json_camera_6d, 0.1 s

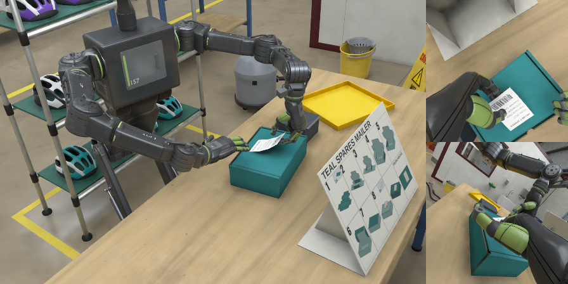R 51 55 1384, 40 50 77, 63 -76 17, 23, tips 91 68 74, 21 106 124, 4 106 126, -12 107 122, -29 103 103. L 210 -19 1413, -52 56 65, -68 -73 8, 18, tips 15 -31 124, 24 -64 125, 6 -64 125, -10 -40 66, -21 -39 59. Base. Camera 1768, -7 -83 -55
{"right": {"position": [0.051, 0.055, 1.384], "rotation": [-0.669, -0.417, 0.616, 0.628, -0.760, 0.167], "gripper": 0.023, "thumb": [0.091, 0.068, 0.074], "index": [0.021, 0.106, 0.124], "middle": [0.004, 0.106, 0.126], "ring": [-0.012, 0.107, 0.122], "little": [-0.029, 0.103, 0.103]}, "left": {"position": [0.210, -0.019, 1.413], "rotation": [-0.514, 0.399, -0.759, -0.679, -0.730, 0.077], "gripper": 0.018, "thumb": [0.015, -0.031, 0.124], "index": [0.024, -0.064, 0.125], "middle": [0.006, -0.064, 0.125], "ring": [-0.010, -0.040, 0.066], "little": [-0.021, -0.039, 0.059]}, "base": [0.000, 0.000, 0.000]}

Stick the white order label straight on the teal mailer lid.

{"right": {"position": [0.051, 0.055, 1.384], "rotation": [-0.669, -0.418, 0.615, 0.628, -0.760, 0.167], "gripper": 0.023, "thumb": [0.091, 0.068, 0.074], "index": [0.021, 0.106, 0.124], "middle": [0.004, 0.107, 0.125], "ring": [-0.012, 0.107, 0.122], "little": [-0.028, 0.104, 0.102]}, "left": {"position": [0.214, -0.006, 1.419], "rotation": [-0.515, 0.398, -0.759, -0.678, -0.731, 0.077], "gripper": 0.018, "thumb": [0.015, -0.031, 0.124], "index": [0.024, -0.063, 0.125], "middle": [0.006, -0.064, 0.125], "ring": [-0.010, -0.040, 0.066], "little": [-0.021, -0.039, 0.059]}, "base": [0.000, 0.000, 0.000]}
